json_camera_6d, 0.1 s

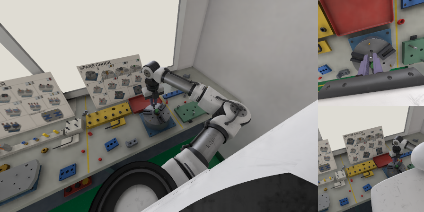R -33 -16 649, 0 66 75, 90 -33 28, 12. Base. Head -26 49. Camera 1456, 0 -66 -75
{"arm": {"position": [-0.033, -0.016, 0.649], "rotation": [-0.434, -0.676, 0.596, 0.901, -0.329, 0.284], "gripper": 0.012}, "base": [0.000, 0.000, 0.000], "head": [-0.450, 0.849]}

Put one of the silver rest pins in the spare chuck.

{"arm": {"position": [-0.033, -0.013, 0.653], "rotation": [-0.435, -0.676, 0.594, 0.900, -0.328, 0.286], "gripper": 0.000}, "base": [0.000, 0.000, 0.000], "head": [-0.450, 0.849]}
